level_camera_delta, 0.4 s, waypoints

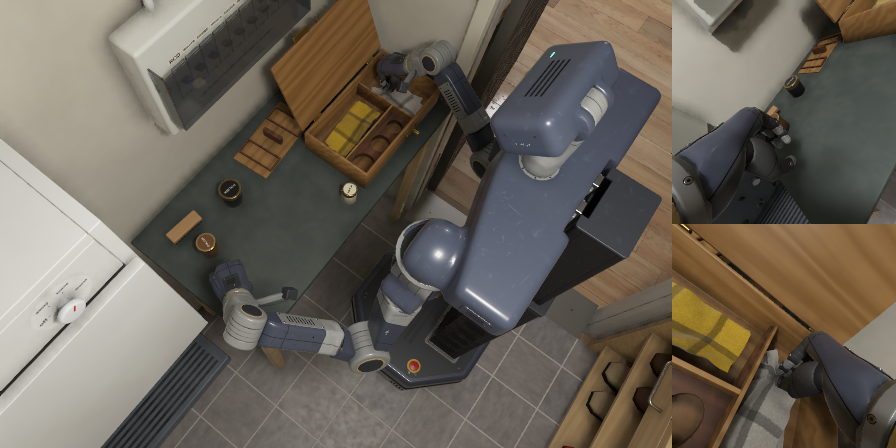R 183 1239 902, 0 100 0, -79 0 62, 0, tips 12 36 125, 18 51 125, 5 51 126, -13 47 122, -28 49 109. L -182 1163 308, -6 99 13, 41 14 -90, 20, tips 15 -29 124, 21 -64 126, 4 -64 125, -12 -65 121, -27 -67 109. Base. Camera 2120, 3 93 36, 100 -3 0

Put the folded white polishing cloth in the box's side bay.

R500503500499500499500t507527489i502485494m500493496r500500500 L499500500500500500501t500500500i500500500m500500500r500500500l500500500 B500500500
